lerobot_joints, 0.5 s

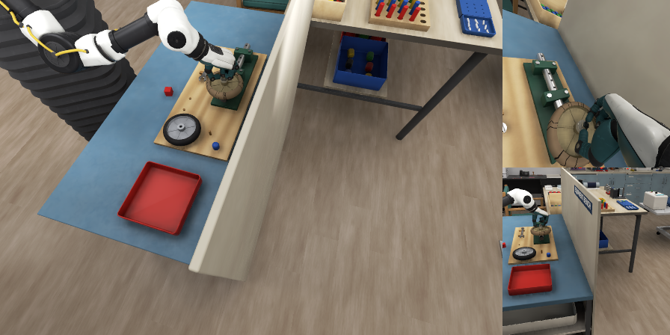R joints 24 34 83 36 -70 -7, 545 -448 111, -1 0 -100, 100 5 -1, 8, tips 20 31 106, 18 62 108, 6 45 63, -10 42 56, -22 42 51. Torso joints 380. Base. Camera 465 -1047 647, 12 44 -89, 96 -29 -2
{"j1.pos": 23.8, "j2.pos": 33.7, "j3.pos": 83.1, "j4.pos": 36.4, "j5.pos": -70.4, "j6.pos": -7.0, "grip.pos": 9, "thumb_x.pos": 20.0, "thumb_y.pos": 30.7, "thumb_z.pos": 105.9, "index_x.pos": 18.2, "index_y.pos": 62.5, "index_z.pos": 108.2, "middle_x.pos": 6.5, "middle_y.pos": 45.5, "middle_z.pos": 62.5, "ring_x.pos": -10.1, "ring_y.pos": 42.4, "ring_z.pos": 56.1, "little_x.pos": -22.0, "little_y.pos": 42.0, "little_z.pos": 51.1, "t1.pos": 380.4, "forward.pos": 0.0, "left.pos": 0.0, "turn_left.pos": 0.0}

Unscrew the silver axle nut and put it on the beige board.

{"j1.pos": 28.3, "j2.pos": 17.6, "j3.pos": 77.8, "j4.pos": -13.3, "j5.pos": -82.6, "j6.pos": 52.0, "grip.pos": 9, "thumb_x.pos": 18.0, "thumb_y.pos": 30.7, "thumb_z.pos": 105.9, "index_x.pos": 17.2, "index_y.pos": 63.5, "index_z.pos": 108.2, "middle_x.pos": 6.5, "middle_y.pos": 44.3, "middle_z.pos": 72.7, "ring_x.pos": -10.0, "ring_y.pos": 39.9, "ring_z.pos": 62.0, "little_x.pos": -20.7, "little_y.pos": 38.2, "little_z.pos": 57.6, "t1.pos": 380.4, "forward.pos": 0.1, "left.pos": 0.1, "turn_left.pos": 0.0}
